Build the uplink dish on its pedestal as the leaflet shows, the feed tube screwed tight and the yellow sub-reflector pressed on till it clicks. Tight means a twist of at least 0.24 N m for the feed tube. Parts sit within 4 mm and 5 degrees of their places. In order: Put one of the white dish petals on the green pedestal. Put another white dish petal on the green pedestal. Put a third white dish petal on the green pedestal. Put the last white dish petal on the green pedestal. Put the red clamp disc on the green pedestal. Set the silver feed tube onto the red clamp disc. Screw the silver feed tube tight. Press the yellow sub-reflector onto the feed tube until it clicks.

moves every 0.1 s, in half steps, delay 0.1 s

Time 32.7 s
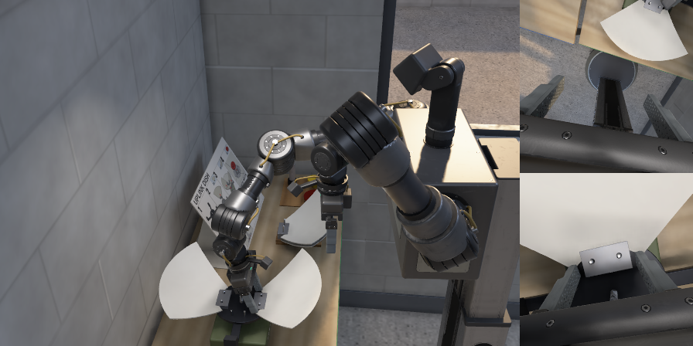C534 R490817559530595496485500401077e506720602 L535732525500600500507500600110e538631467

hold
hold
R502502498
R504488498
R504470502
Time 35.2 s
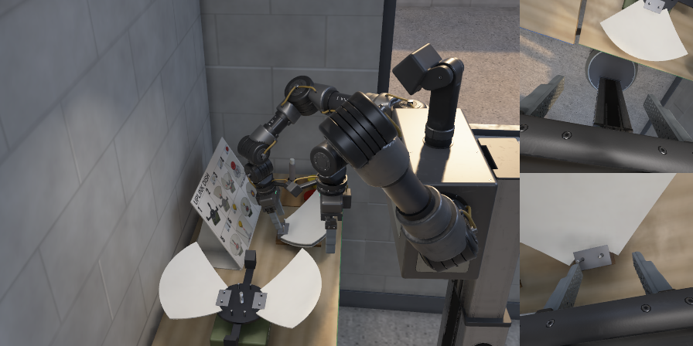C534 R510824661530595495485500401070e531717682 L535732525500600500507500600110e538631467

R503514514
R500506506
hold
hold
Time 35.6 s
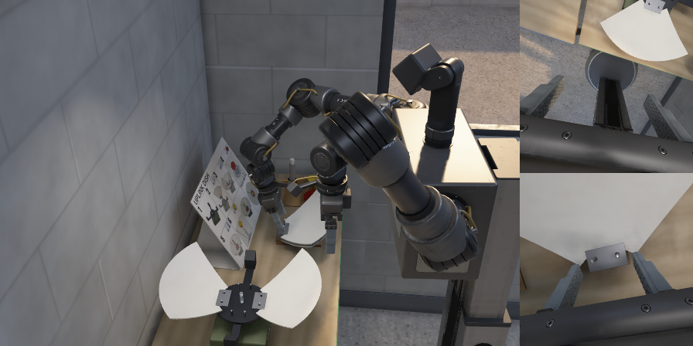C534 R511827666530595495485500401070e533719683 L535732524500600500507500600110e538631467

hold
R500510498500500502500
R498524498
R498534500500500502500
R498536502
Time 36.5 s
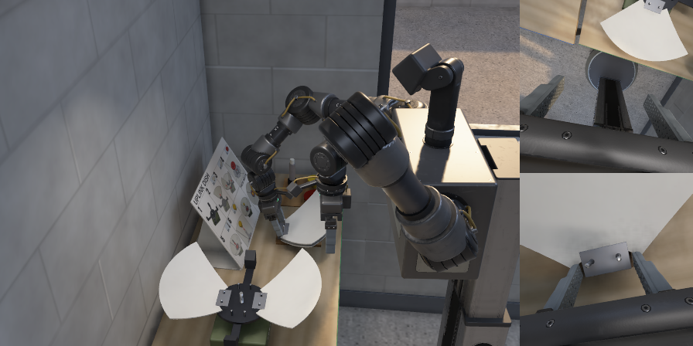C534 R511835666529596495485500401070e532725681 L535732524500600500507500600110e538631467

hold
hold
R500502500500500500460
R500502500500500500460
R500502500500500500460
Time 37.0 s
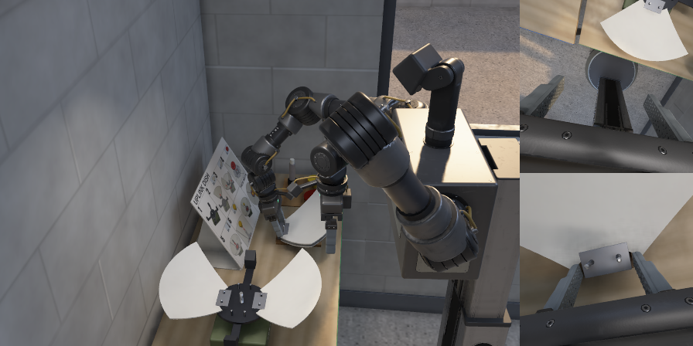C534 R511836666529596496485500401070e532725681 L535732524500600500507500600110e538631467

R500502500500500500460
R500500500500500502490
R500492500500500500490
R500480500500500500490
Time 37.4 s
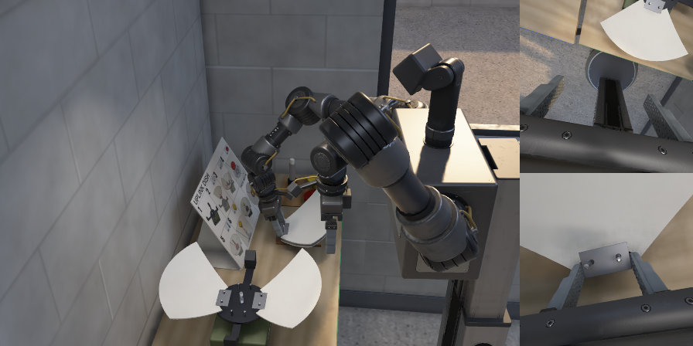C534 R511836666529596496485500401064e532725681 L535732524500600500507500600110e538631467

R500462500
R500446500
R500442500
R500448500
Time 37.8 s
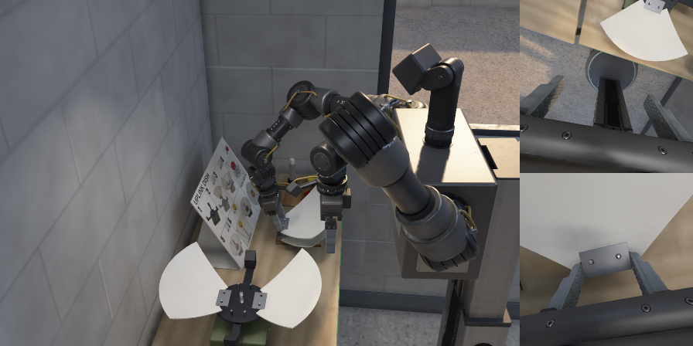C534 R511829666529596496485500401064e533721683 L535732524500600500507500600110e538631467

R500460500
R502472502
R502482500
hold
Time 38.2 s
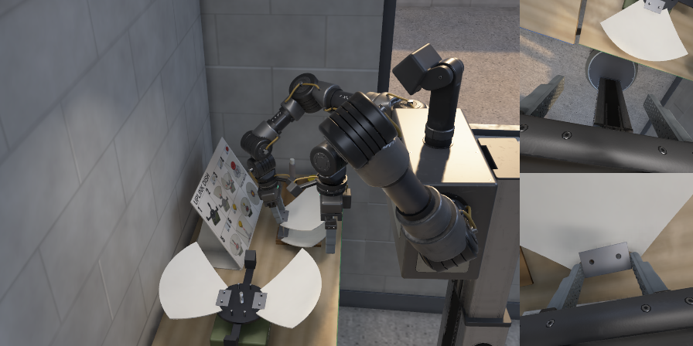C534 R511822666528596496485500401064e535716686 L535732524500600500507500600110e538631467

hold
R500498500
hold
R498488492
R495472478500502498500
R489452451500510498500
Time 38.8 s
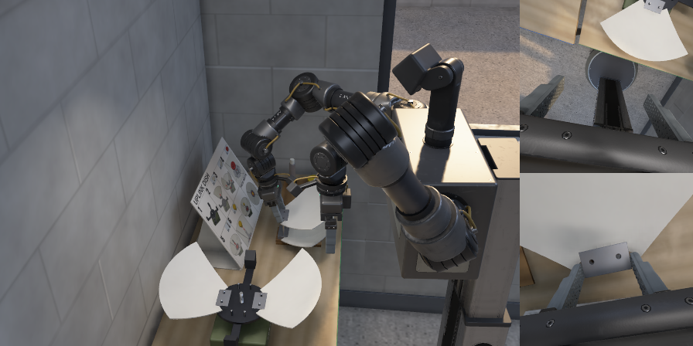C534 R511821666529596496485500401064e535715686 L535732524500600500507500600110e538631467

R481438419500522498500
R471434390500536498500e474472475 Le498500500
R462436372500548498500e466476468
R460446364500556498500e464486462 Le500500500
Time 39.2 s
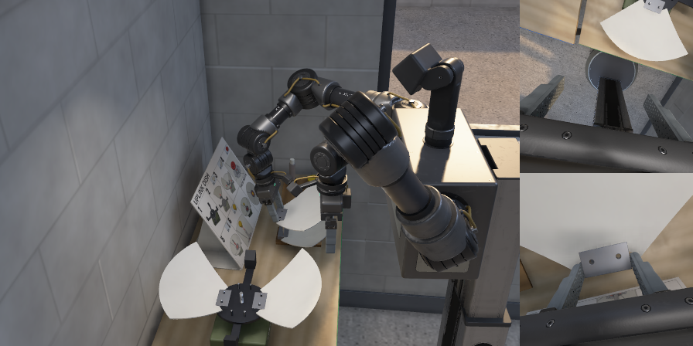C534 R507811653528596492472500404064e532711684 L535732525500600500507500600110e538631467

R461454358498562498500e464496460
R461458356498568498500
R459470358498570498500
R453472355498572498500
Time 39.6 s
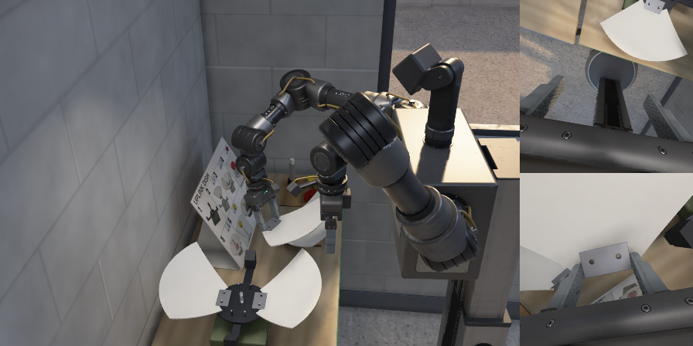C534 R500802627523596482437501423064e525709676 L535732524500600500507500600110e538631467

R453476353498572498500
R453482353500572500500
R457492352500570500500
R459500354498566500500e454524407
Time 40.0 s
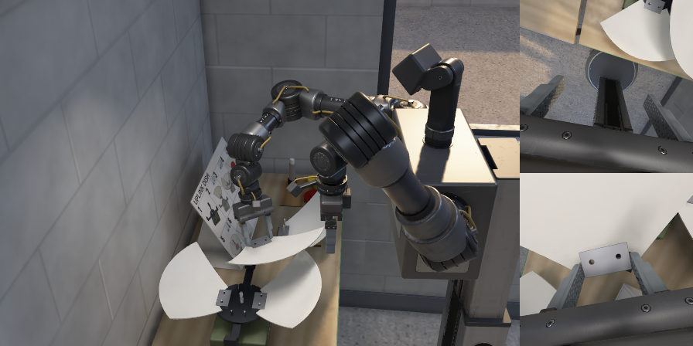C534 R491797599512596474408501461064e517713664 L535732524500600500507500600110e538631467

R457506354498560500500e458522396
R456514360498552500500e463524390
R460526364498544500500e469534382
R467536380498532502500e479536391
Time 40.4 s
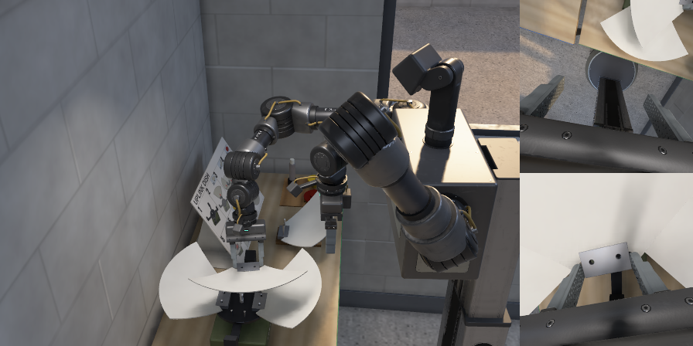C534 R483798572501596471400501501064e509717645 L535732524500600500507500600110e538631467

R474542401e488534405
R482544431498504502500e496530428
R487540457e499526450
R493530480e500518474
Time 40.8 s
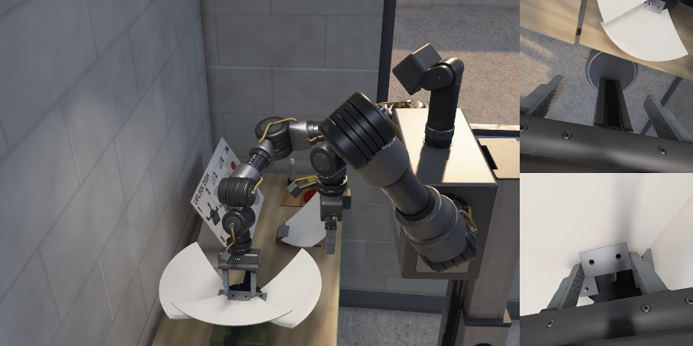C534 R478806552497596471401501515064e506724625 L535732524500600500507500600110e538630467

R496514492
hold
R500500500
hold
R500500500498500502500
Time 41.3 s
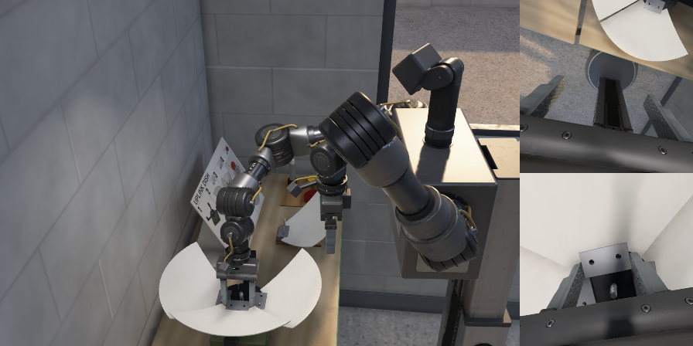C534 R477810549497596471401501515064e506726622 L535732524500600500507500600110e538630467

R500502500
R500506500498500502500
R500510500498500502500
R500514500
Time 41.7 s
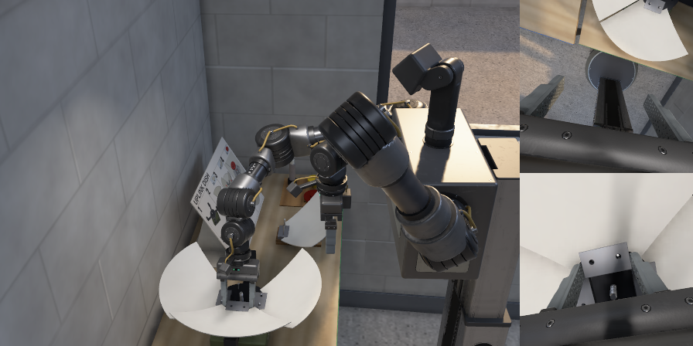C534 R477811549496595470401500515064e506726622 L535732524500600500507500600110e538630467

R500516502
R500514502
hold
R500502500
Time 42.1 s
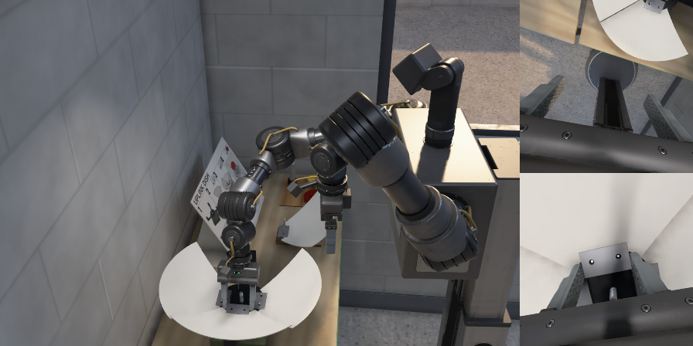C534 R477814549495595470401500515064e506728622 L535732524500600500507500600110e538630467

hold
hold
R500506500
R500512500
R500516500
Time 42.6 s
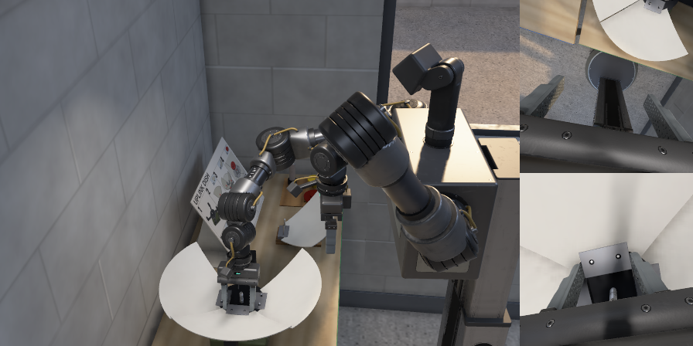C534 R477815549495595470401499515064e507729622 L535732524500600500507500600110e538630467

R500514500
R500508500
R500506500500500500514
R500506500500500502506
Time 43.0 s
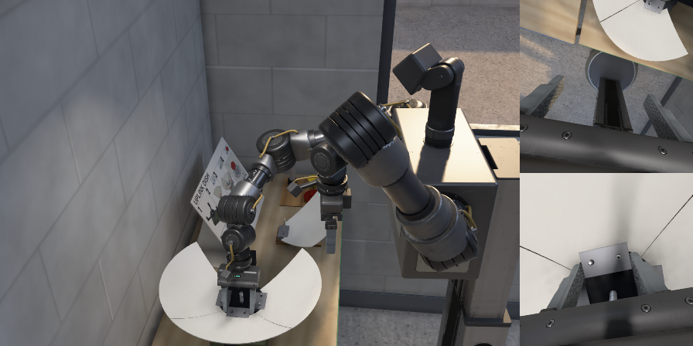C534 R477817549495595470401500515064e507730621 L535732524500600500507500600110e538630467

hold
hold
hold
hold
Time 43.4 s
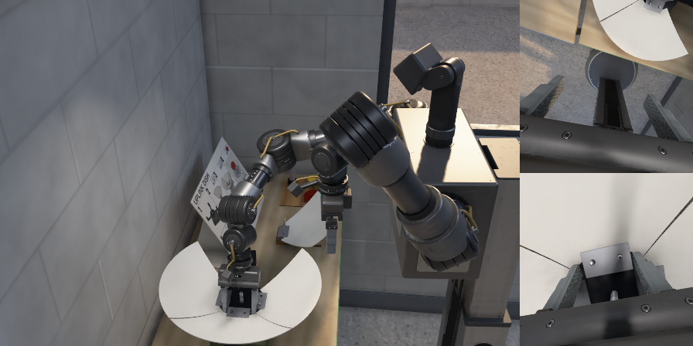C534 R477817549495595470401500514070e507731621 L535732524500600500507500600110e538630467

R496502500
R496486502
R498468506
R505454522500498500500
R515452543500492500500
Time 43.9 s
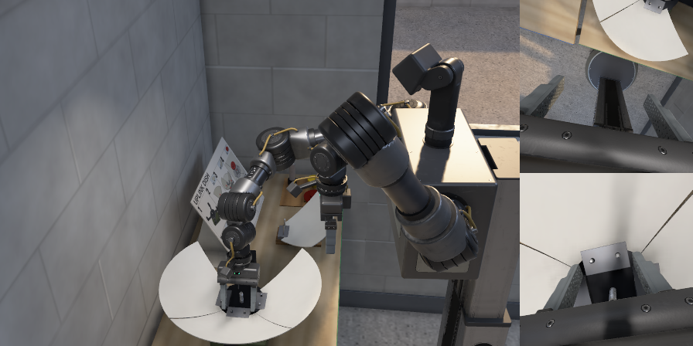C534 R477814550495595470401499515070e507729622 L535732524500600500507500600110e538631467

R527454581500480500500
R534458608500468500500e512462605
R540468632500456500500e521458619
R541474642500446500500
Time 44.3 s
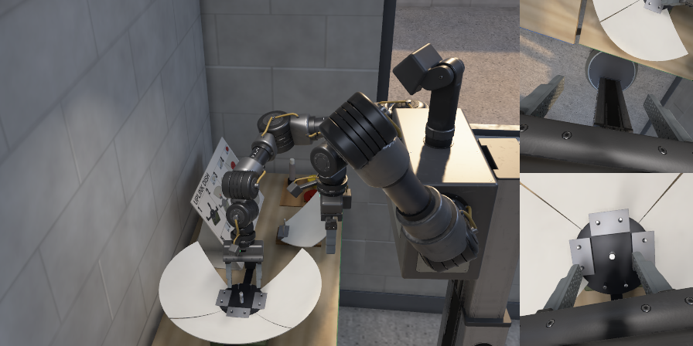C534 R482805565499595470400499500070e507723637 L535732524500600500507500600110e538631467

R545484644502438498500
R547490645502432498500
R547496643502428498500
R545502646502428500500
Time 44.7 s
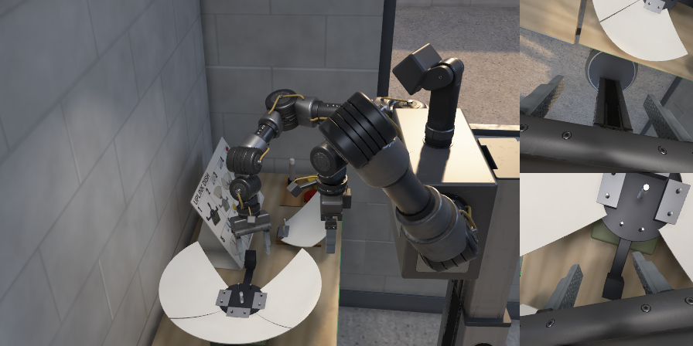C534 R490802593511595472408499461070e514716658 L535732524500600500507500600110e538631467

R545508646502426500500e536468564
R545514646500428498500e536472558
R545520644500430498500e535474550
R543526644502432500500e535488548
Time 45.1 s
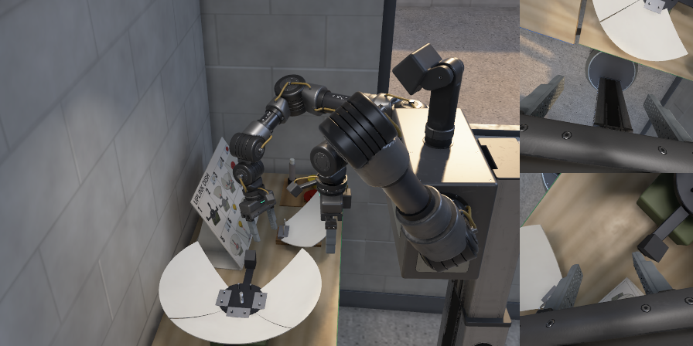C534 R498803620522596480436499423070e521710671 L535732524500600500507500600110e538631467

R540534640502436500500e532492540
R540544638502442500500 Le498498502
R536556630500452500500
R529562614500464500500
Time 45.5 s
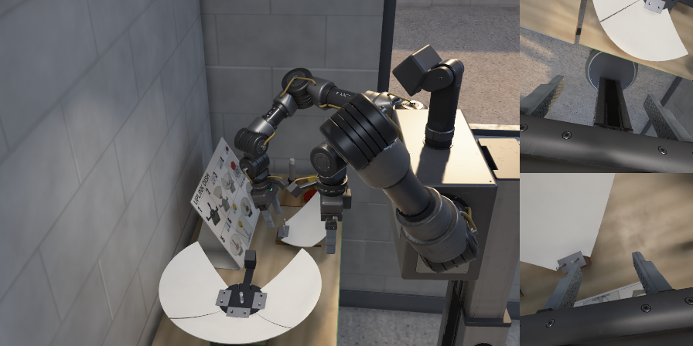C534 R506810646528596491472499404070e528709680 L535732524500600500507500600110e538631467

R524574595502478500500
R518570571e523552517
R513558545e521550513
R508540526e514536507
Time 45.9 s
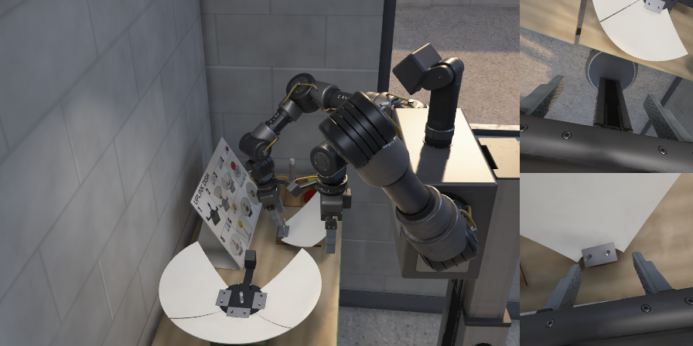C534 R510823663529596495485500401070e532715684 L535732524500600500507500600110e538630467

R503520510500500502500e500512500
Re500500500
hold
hold
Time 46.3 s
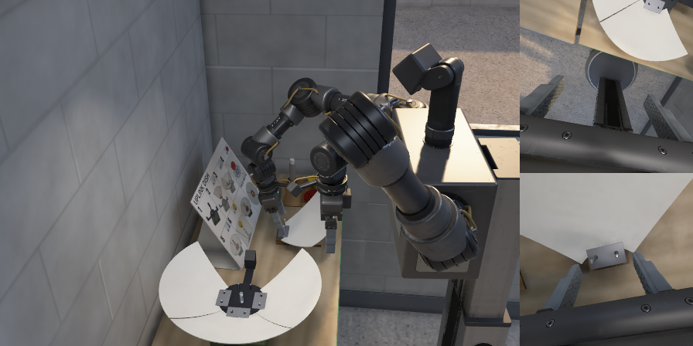C534 R511827665529596495485500401070e534719684 L535732524500600500507500600110e538630467

hold
R498512502
R498524504500498498500
R500538504
R502542502
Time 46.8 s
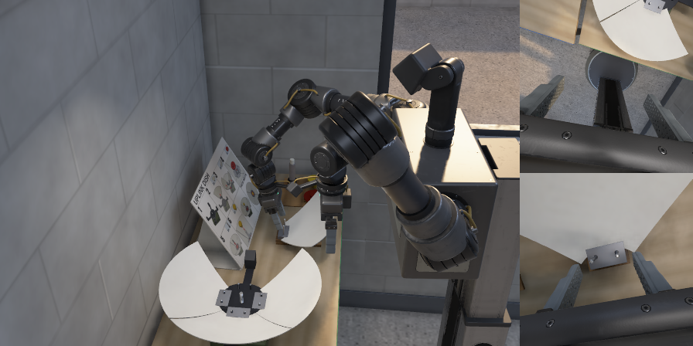C534 R511829666529596495485500401070e533721684 L535732524500600500507500600110e538630467

R502542500502500500500
R500538500
R498528500
R500520502
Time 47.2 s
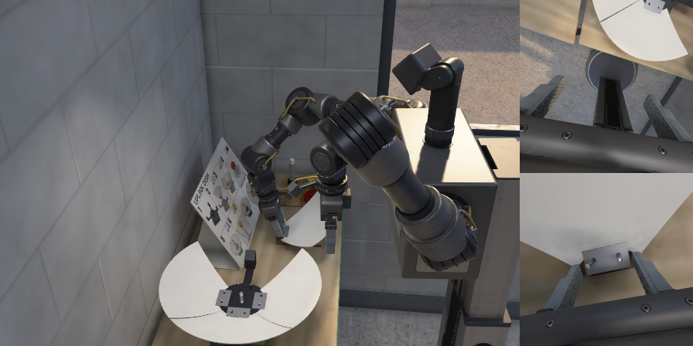C534 R511837666530595496485500401070e532726681 L535732524500600500507500600110e538630467

R500512502
R502508500
hold
hold
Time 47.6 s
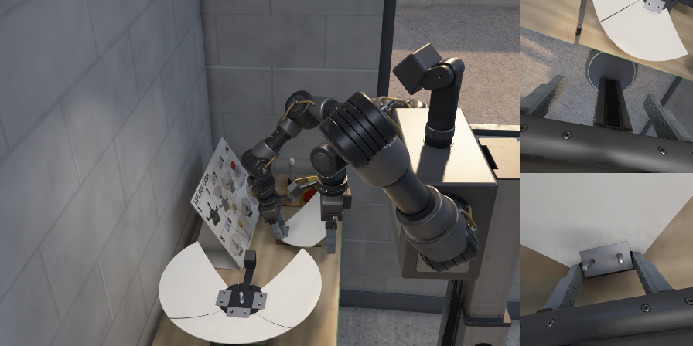C534 R511839666529595496485501401070e531728680 L535732524500600500507500600110e538630467

R502506500498500500460
R502506500498500500460
R502506500500500500460
R502508502500500500490
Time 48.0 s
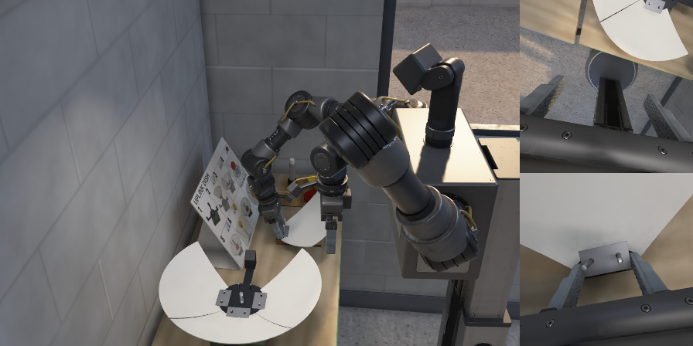C534 R511839666529595496485500401064e531728680 L535732524500600500507500600110e538630467

R502500502500500500490
R502488500500500500490
R502468500
R500444500500500500500
R500432502
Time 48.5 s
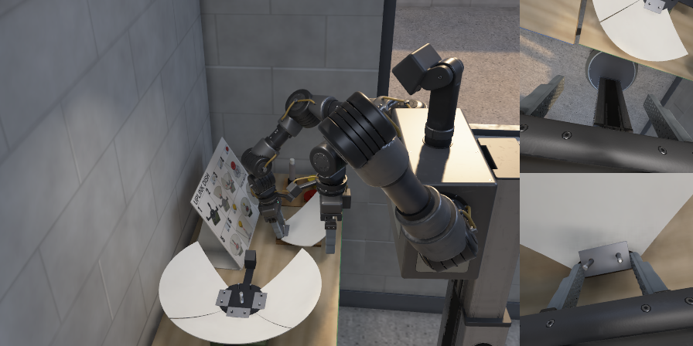C534 R511837666529596496485500401064e532726681 L535732525500600500507500600110e538631467

R502432502
R502444502
R502458502
R500474500
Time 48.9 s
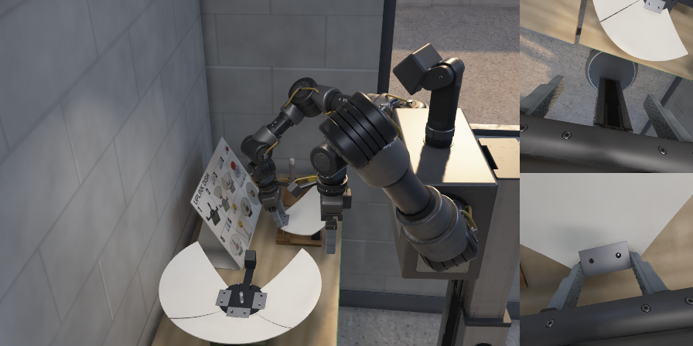C534 R511825666528596496485500401064e534719685 L535732524500600500507500600110e538630467

hold
R500494498
hold
hold
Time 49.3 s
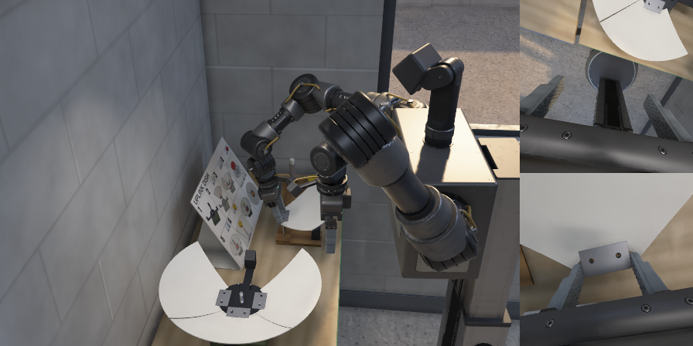C534 R511822666529596496485500401064e535717686 L535732524500600500507500600110e538630467

R495484484500498498500
R490470463500494498500
R480450431500480498500
R475440409500464498500
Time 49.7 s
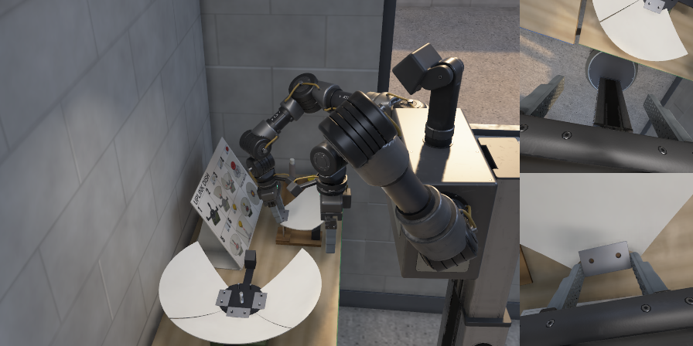C534 R510821665529596496486500401064e534715685 L535732525500600500507500600110e538630467

R465436390500448498500e431458426
R463440380500438498500e424458406
R463448376500428498500e421456388
R460452372500422498500e422444370
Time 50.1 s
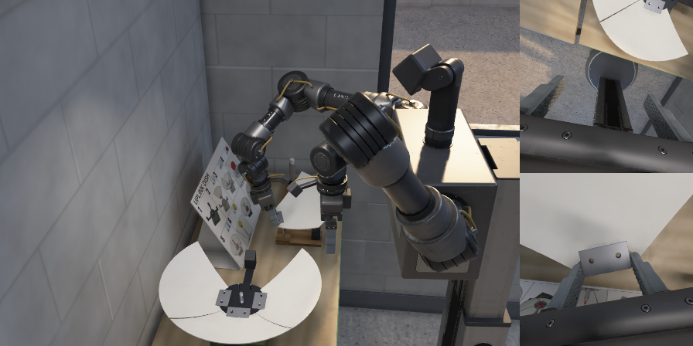C534 R504809645529596505516500401064e523709673 L535732524500600500507500600110e538631467

R460460372500420498500e429446354
R458462370500420498500
R456468368500418498500
R458476366500420498500
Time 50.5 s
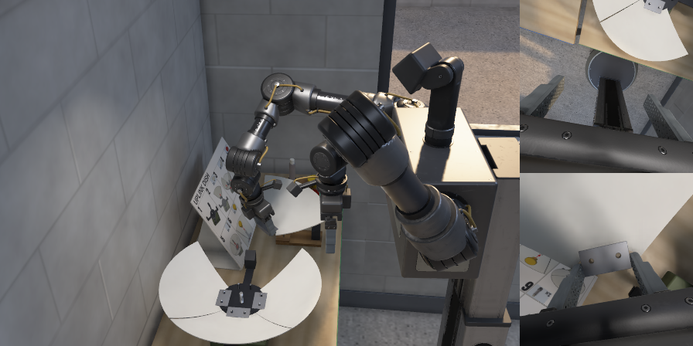C534 R496801621523595519564500423064e510699647 L535732524500600500507500600110e537630468

R458486366500426500500
R460498362500432500500
R460514366500442500500
R462528374500454500500
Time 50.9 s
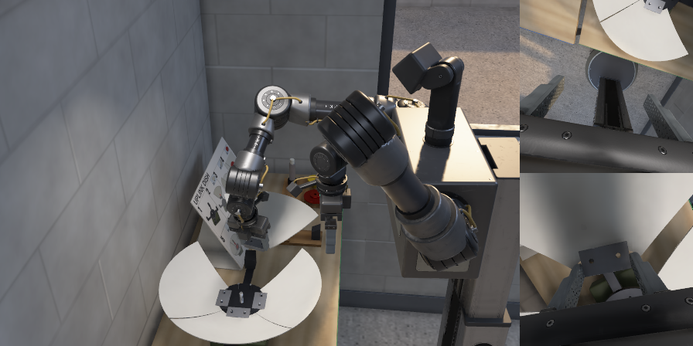C534 R488798595512595528593499464064e505696619 L535732524500600500507500600110e537630468

R468542398500472502500
R477550423
R485546455500498502500
R493536476
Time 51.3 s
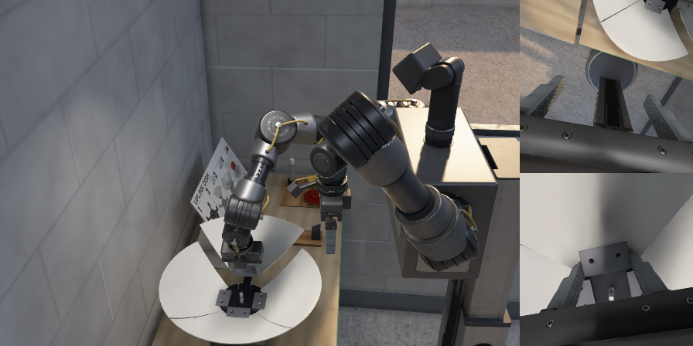C534 R482805574506595529599499486064e506704596 L535732524500600500507500600110e537630468

R496520492
hold
R500500500502500500500
hold
